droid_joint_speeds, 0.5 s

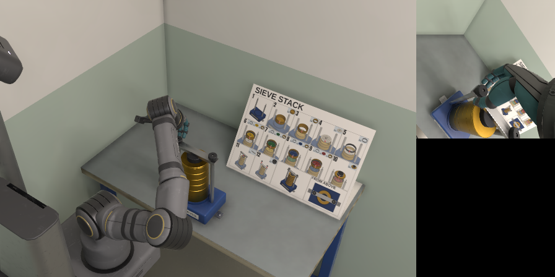R joints 97 70 135 126 -65 78 32, 374 -20 240, 0 0 -100, 98 19 0, 36, tips 12 15 105, 18 63 105, 4 63 105. Torso joints 427. Base. Camera -506 -713 1207, 63 42 -65, 56 -83 1

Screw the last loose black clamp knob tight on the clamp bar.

[-0.62, 0.53, -0.13, -0.60, 0.45, 0.50, -1.92, 0.56, 0.000, 0.000, 0.000, 0.000, 0.000, 0.000, 0.000, 0.000, 0.000, 0.000, 0.000, 0.000, 0.000]
